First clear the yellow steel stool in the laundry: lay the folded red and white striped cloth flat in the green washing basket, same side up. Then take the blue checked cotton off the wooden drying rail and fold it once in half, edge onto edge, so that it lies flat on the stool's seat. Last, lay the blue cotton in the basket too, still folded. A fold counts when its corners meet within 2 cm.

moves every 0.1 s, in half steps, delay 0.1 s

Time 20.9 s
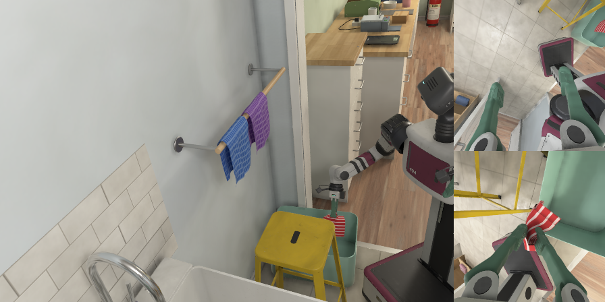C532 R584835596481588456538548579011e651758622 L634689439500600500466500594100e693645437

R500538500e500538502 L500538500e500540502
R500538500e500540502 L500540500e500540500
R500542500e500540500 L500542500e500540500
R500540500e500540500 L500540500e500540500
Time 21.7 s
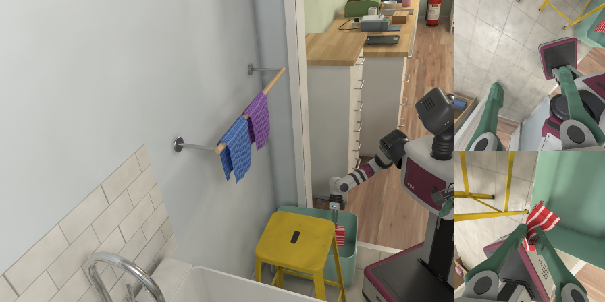C532 R584853596481588456538548579011e651776622 L634707439500600500466500594100e693663437

R500538500e500538500 L500538500e500540500
R500538500e500538500 L500538500e500540500
R500538500e500540500 L500538500e500540500
R500540500e500540500 L500542500e500540500
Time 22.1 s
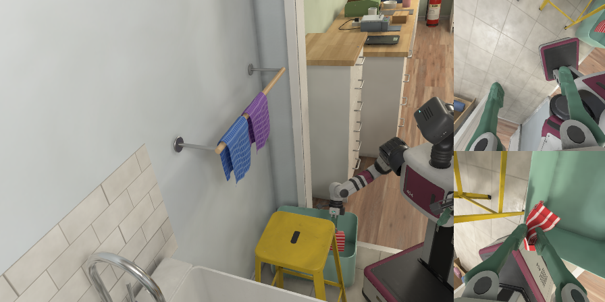C532 R584862596481588456538548579011e651785622 L634715439500600500466500594100e693672437

R500540500e500540500 L500542500e500540500
R500538500e500540500 L500538500e500540500
R500540500e500540500 L502540500e500540500
R500540500e500540500 L502540500e500540500
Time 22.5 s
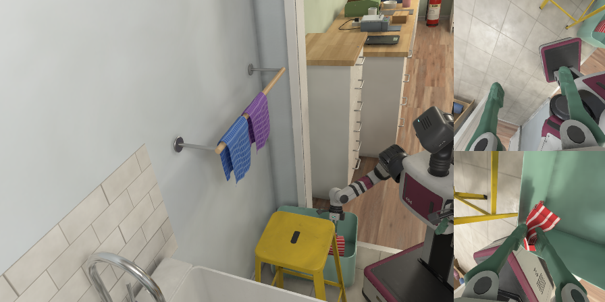C532 R584871596481588456538548579011e651794622 L634725439500600500466500594100e693681437

R500540500e500540500 L500540500e500540500
R500538500e500540500 L500538500e500538502
R500540500e500540500 L500538500e500540500
R502540500e500540500 L500540500e500540500
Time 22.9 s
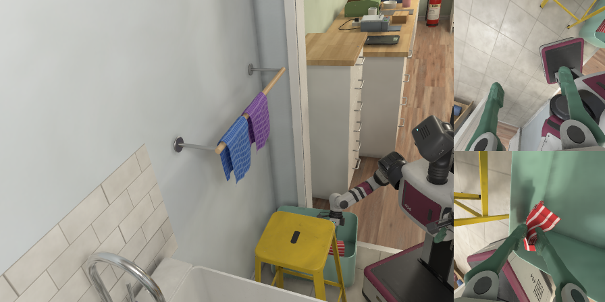C532 R584881596481588456538548579011e651805622 L634735439500600500466500594100e693692437

R500540500e500540500 L500540500e500540500
R500538500e500538500 L500538500e500540500
R500536500e500538502 L500538500e500538502
R500538500e500538502 L500538500e500540500
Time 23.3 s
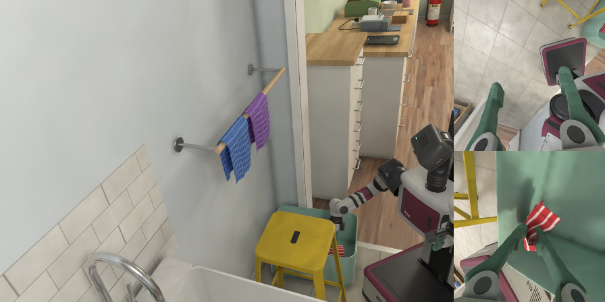C532 R584889596481588456538548579011e651814622 L634743439500600500466500594100e693701437

R500540500e500540500 L500538500e500540500
R500540500e500540500 L500540500e500540500
R500540500e500540500 L500542500e500540500
R500540500e500540500 L500540500e500540500
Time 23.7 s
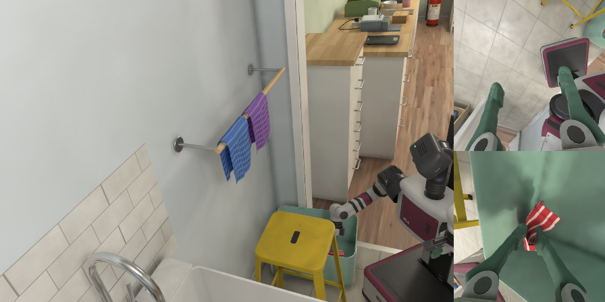C532 R584899596481588456538548579011e651823622 L634752439500600500466500594100e693710437

R500538500e500538502 L500538500e500540500
R500534500e501536504 L500534500e498538502
R500528500e502532508 L500528500e499536506
R500522500e501526506 L500522500e499528504
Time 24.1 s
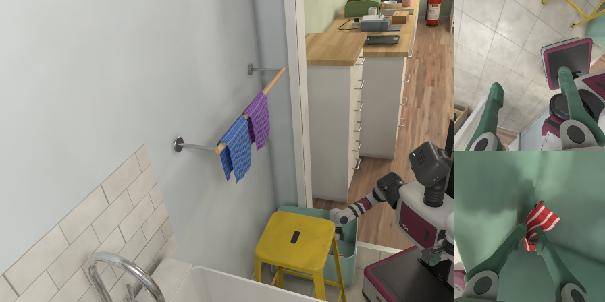C532 R584906596481588456538548579011e651829622 L634759439500600500466500594100e693717437

R500516500e500516502 L500516500e500518502
R500510500e500510500 L500510500e500510500
hold
hold
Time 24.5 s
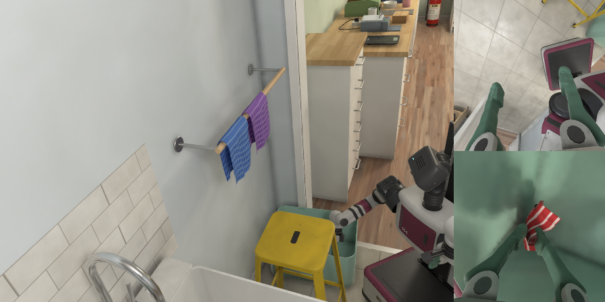C532 R584909596481588456538548579011e651833623 L634762439500600500466500594100e693721438

R506520511505500497500
R511538522509500494500
R513542530511500496500
R515540534513500495500
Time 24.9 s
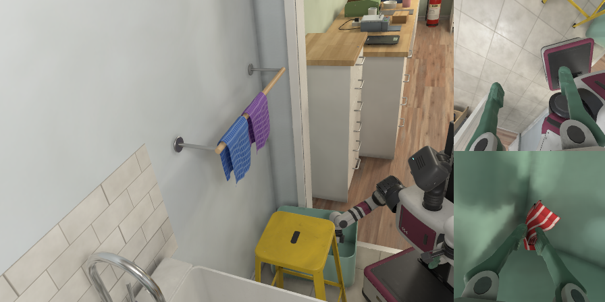C532 R586914599484590460539543581011e650835621 L634762439500600500466500594100e693721438

R516536536511500496500
R517532539511500496500
R517530539511500496500
R516530537511500496500
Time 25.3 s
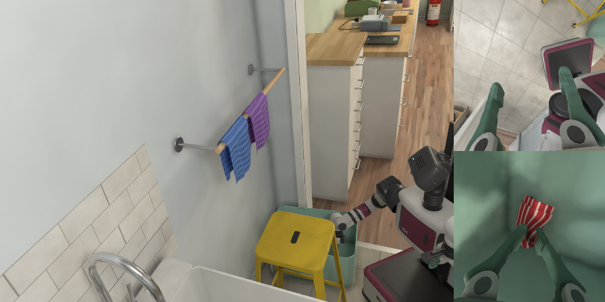C532 R589922607487594468540535585011e649837619 L634762439500600500466500594100e693721438

R515532534511500494500
R513534530511500494500
R512536528513500495500
R512536526513500495500
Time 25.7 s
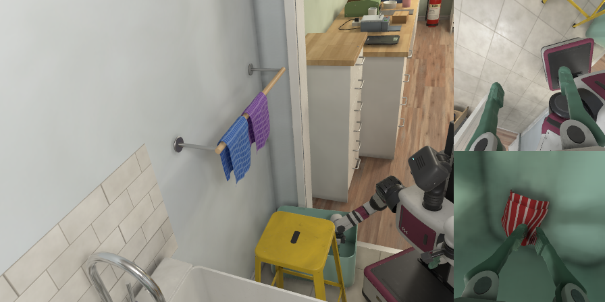C532 R592929615491596475542526587011e647839617 L634762439500600500466500594100e693721438

R509538525513500493500
R509538525513500493500
R509538523513500495500
R510536520513500495500
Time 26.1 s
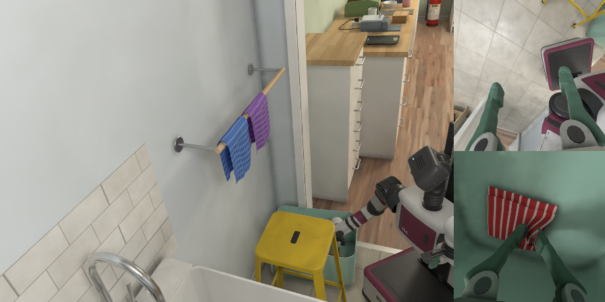C532 R594938620495599484542516589011e642842612 L634762439500600500466500594100e693721438

R507520513509500496500
hold
hold
hold
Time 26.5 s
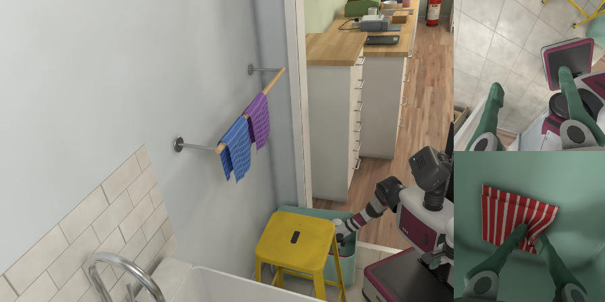C532 R595939622496599488542512590011e639844610 L634763438500600500466499594100e693721438

R507512505503500497510
R508506509503500497519
R508502509501502496500 L498498502
R508496509502502498528
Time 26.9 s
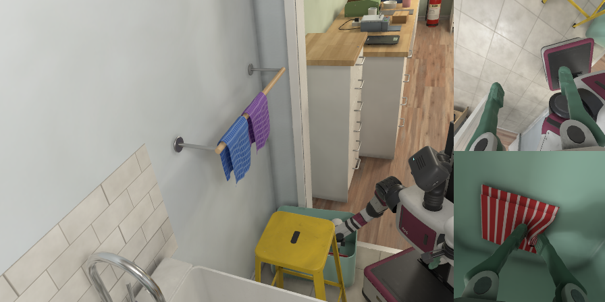C532 R595939623496599489542511590011e640844611 L634762439500600500466500594100e693721438

R509492514
R509486523500500500531
R510478527
R509470523
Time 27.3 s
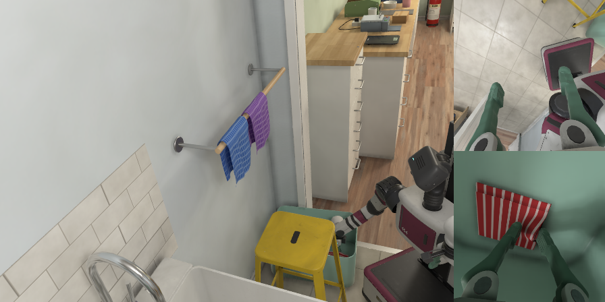C532 R597937627497599490543511590034e642842613 L634762439500600500466500594100e693721438

R505450515
R503432505
R500424500
R500428500
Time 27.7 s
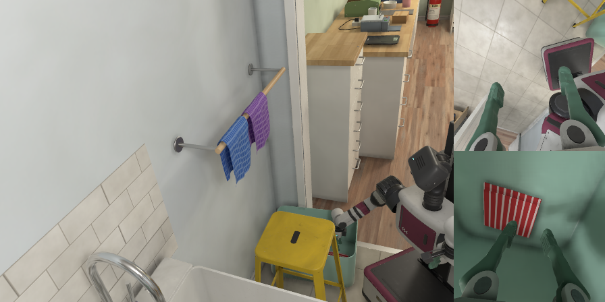C532 R598925630497599490543510590045e648836621 L634762439500600500466500594100e693721438

R502456498
hold
L498500500
hold
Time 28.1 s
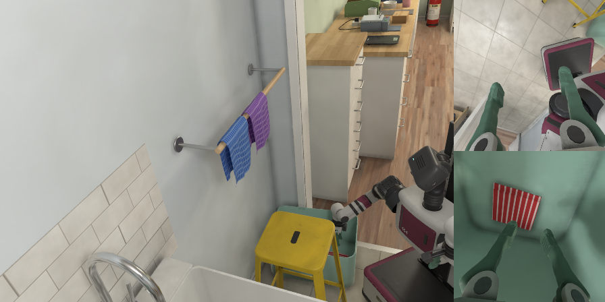C532 R598917629497599490543511590045e652829627 L634762439500600500466500594100e693721438

hold
R498494500e498494498 L500496500e502494498
R498484500e498486498 L500486500e502484498
R500474500e500476498 L500474500e500474500
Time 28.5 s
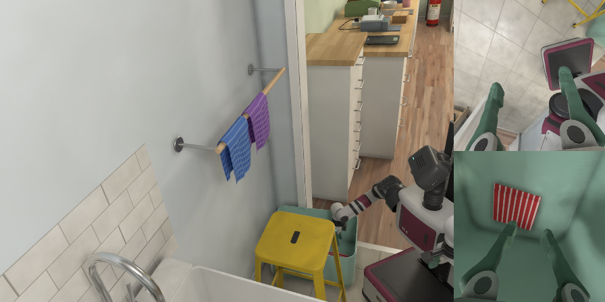C532 R598916629497599489543511590045e652828627 L634761439500600500466500594100e693721438

R502466500e500466500 L500466500e500466500
R500458500e500458502 L500456500e500460502
R500450500e501452506 L500448500e499456504
R500450500e501452506 L500452500e499456504
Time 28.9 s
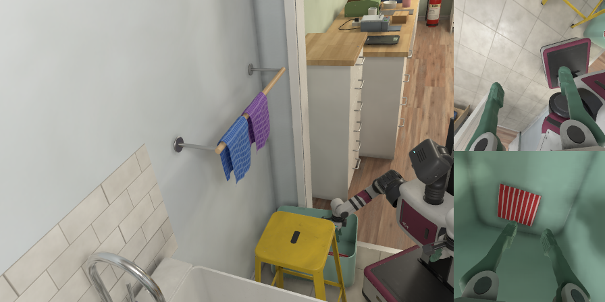C532 R598907629497599489543511590045e652821627 L634752439500600500466500594100e693713438

R500456500e500458502 L500460500e500460500
R502462500e500462500 L500462500e500462500
R502464500e500464498 L500462500e502462498
R500462500e500462498 L500460500e502460498
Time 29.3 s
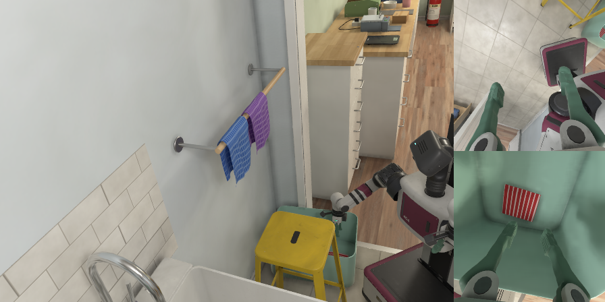C532 R598897629497599489543511590045e652811628 L634743439500600500466500594100e692704439

R500458500e498460498 L500460500e500460500
R500458500e500460500 L500458500e500460500
R500458500e500460500 L500458500e500460500
R500462500e498462498 L500462500e502460498
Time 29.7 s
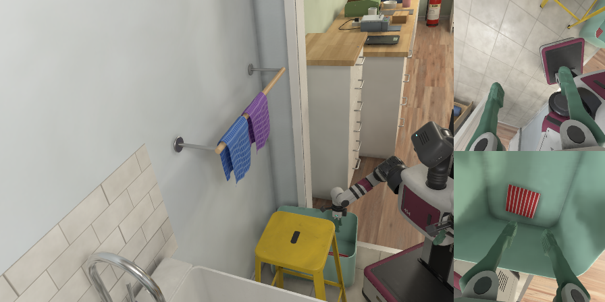C532 R598888629497599489543511590045e652802628 L634734439500600500466500594100e692695439

R500458500e500460500 L500460500e500460500
R500460500e500462498 L500460500e500462500
R500460500e500462498 L502460500e500460500
R500460500e500460498 L500460500e500460500
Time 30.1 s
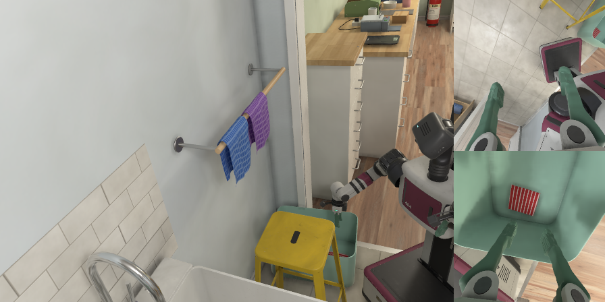C532 R598878629497599489543511590045e652790628 L634723439500600500466500594100e692683439

R500460500e500460498 L500460500e500460500
R500462500e500462498 L500462500e500460500
R500460500e500462498 L500460500e500460500
R500464500e497464497 L500464500e502462498
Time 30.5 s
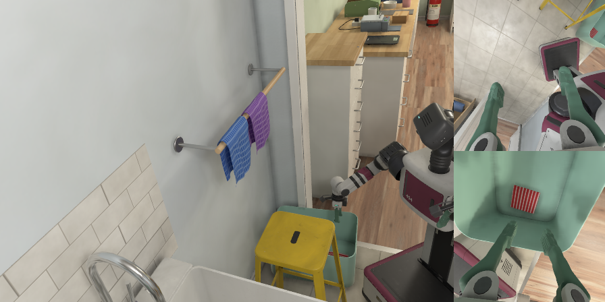C532 R598870629497599489543511590045e652784628 L634716439500600500466500594100e692676439

R500472500e496470493 L500472500e503464493
R500482500e496480493 L500482500e501476494
R500492500
hold
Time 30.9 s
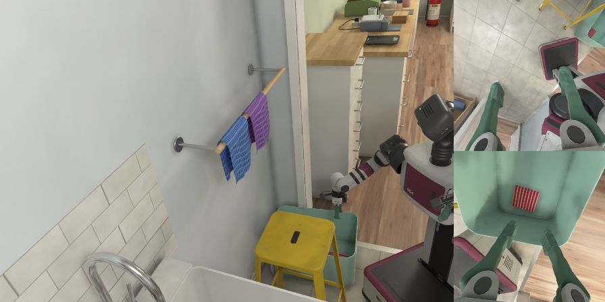C532 R598865630497599489543511590045e652777627 L634710439500600500466500594100e693669438

hold
hold
hold
E502492
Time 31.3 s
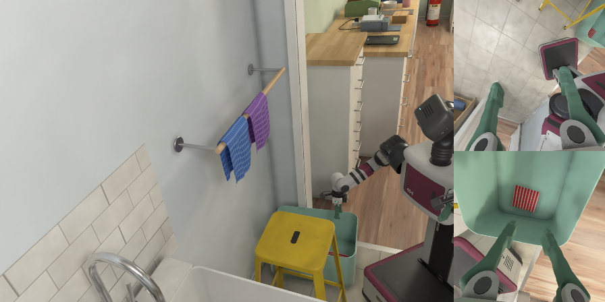C532 R598865629497599489543511590045e652777627 L634710439500600500466500594100e693669438

E507471
E513447
E516436
E513448
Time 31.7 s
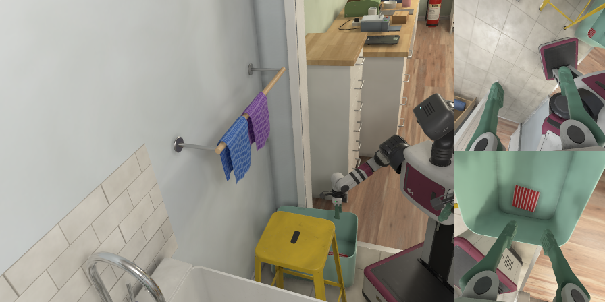C532 R598865629497599489543511590045e652777627 L634710439500600500466500594100e693669438

hold
hold
hold
hold
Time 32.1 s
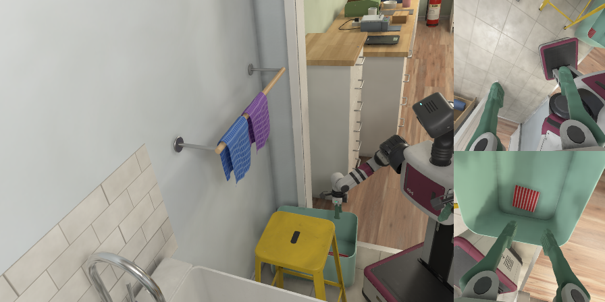C532 R598865629497599489543511590045e652777627 L634710439500600500466500594100e693669438

hold
hold
R498496500502502502500
R488482504506510511500
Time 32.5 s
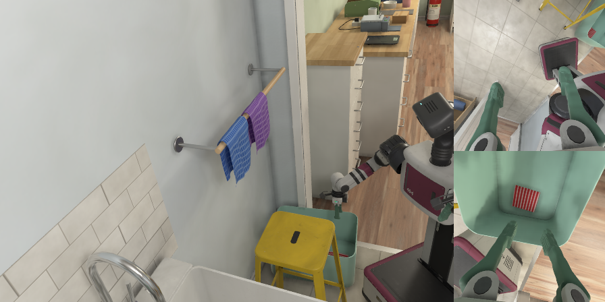C532 R598865629497599490543511590045e652777627 L634710439500600500466500594100e693669438

R479466507507518521500
R475458510508522525500
R475456508508520527500
R477454505508520529500
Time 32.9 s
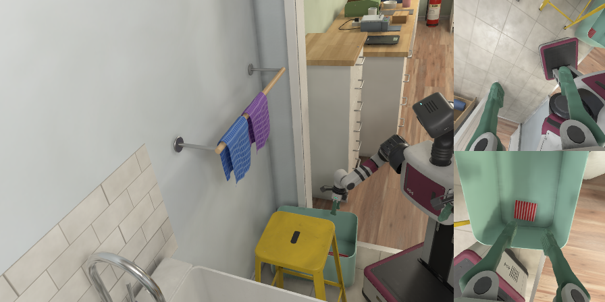C532 R593856631478597497554515583045e659771630 L634710439500600500466500594100e693669438

R475452508510520531500
R475450506510516531500
R475446506511514533500
R475444506511514533500
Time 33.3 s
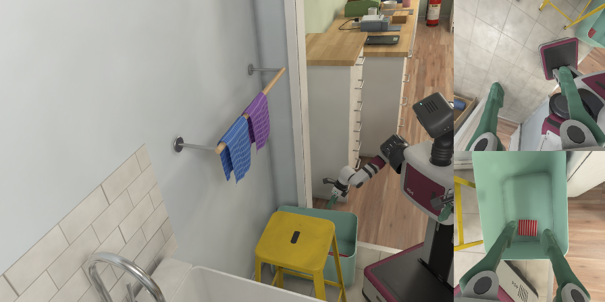C532 R588846632459591507560521577045e665768630 L634710439500600500466500594100e693669438

R474442504511514533500
R474440504511512535500
R474438504511508535500
R474434502511506535500
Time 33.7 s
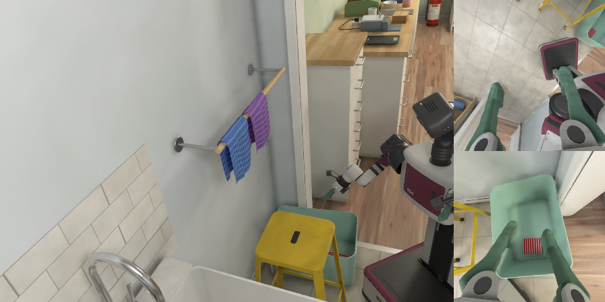C532 R582830633436575519560532573045e672765629 L634710439500600500466500594100e693669438

R472432500511506537503
R471430498511504537500
R473428496511500535500
R473424494511498535500
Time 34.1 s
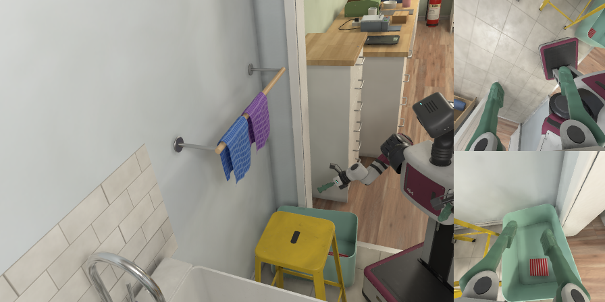C532 R577817632422557525553541574047e674762630 L634710439500600500466500594100e693669438

R471422492509496537500
R470420488509494537500
R470418486509492537500
R469416482507488537500
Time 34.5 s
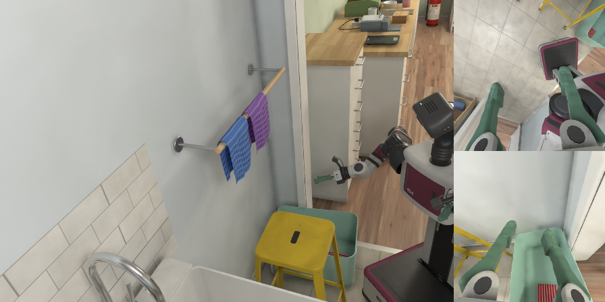C532 R571799630409533525539548579048e670754636 L634710439500600500466500594100e693669438

R469414478507486535500
R468412476505486536500
R468412472503486534503
R465412469503484534503
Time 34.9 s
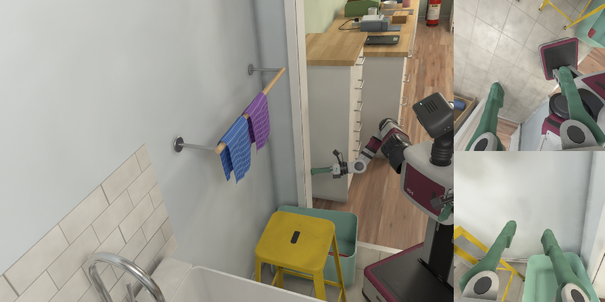C532 R564781625402508516517553583048e661744642 L634710439500600500466500594100e693669438

R465412465501482534500
R464410461499480533500
R461410455496480531500
R461412449494478531500
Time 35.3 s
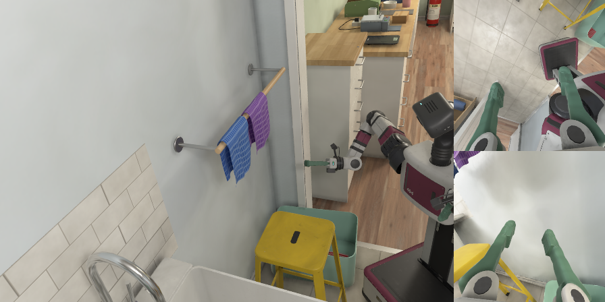C532 R557762616401485501493555583051e647733646 L634710439500600500466500594100e693669438

R458414447492478529500
R458418443488480528500
R457422439486482526500
R455426438485484522500
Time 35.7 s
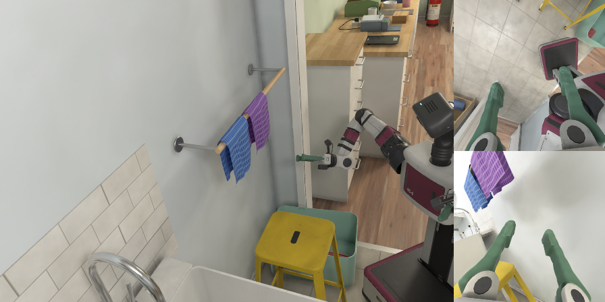C532 R548744603407465488468558575051e633728646 L634710439500600500466500594100e693669438

R452432434483484521500
R452438432480486519500
R452444428480488515503
R449450424480488513500
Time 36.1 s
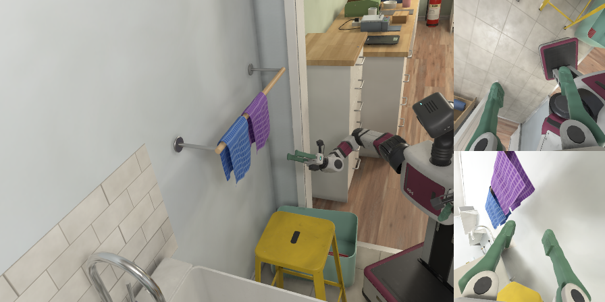C532 R538729589415450485452562562051e628752641 L634710439500600500466500594100e693669438

R447452423479490511500
R446456421477494509500
R446462417477496509500
R446466417477498507500
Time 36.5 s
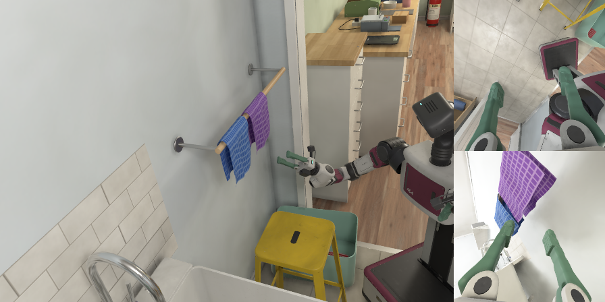C532 R526719571421440491443567548054e610782614 L634710439500600500466500594100e693669438

R444470417477502505500
R442474417477504505500
R442478417476506503500
R442484415478510501500
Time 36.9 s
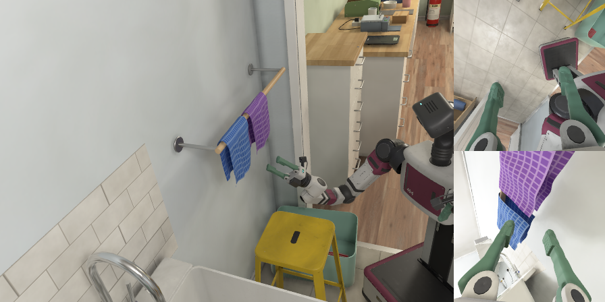C532 R512712551424435507441573535054e592785574 L634710439500600500466500594100e693669438

R442486415478512501500
R442488417478512501500
R444492419480514499500
R451496426482514499500
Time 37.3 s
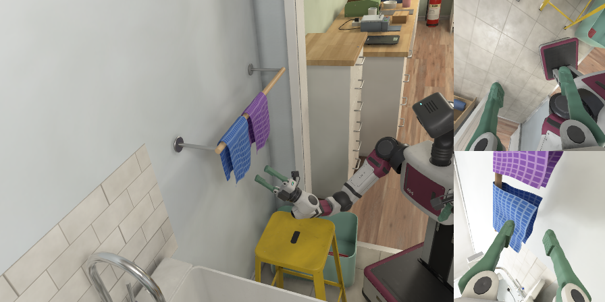C532 R501709535426436523443577528054e584776557 L634710439500600500466500594100e693669438

R459496439486512498500
R477496465494508497500
hold
hold
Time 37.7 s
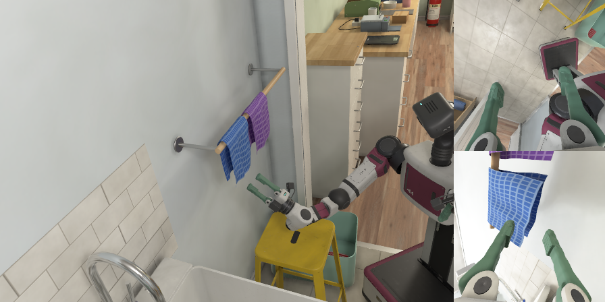C532 R495708524428439534445579526054e577759543 L634710439500600500466500594100e693669438

hold
R483484506500500500496
R466466515
R470458516
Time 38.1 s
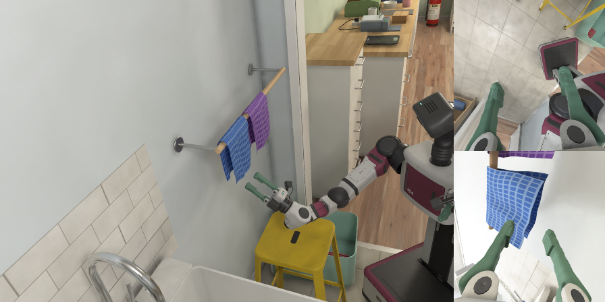C532 R492706525428439534445579527054e576757543 L634710439500600500466500594100e693669438

R481458511
R489458506
R491460505
R494476503
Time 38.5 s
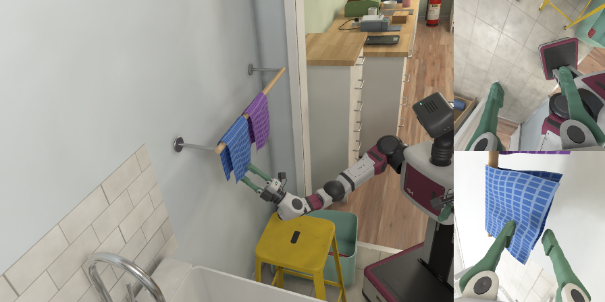C532 R488697528428439534445579526050e572749544 L634710439500600500466500594100e693669438

hold
hold
R496494503
R491490505500500500460
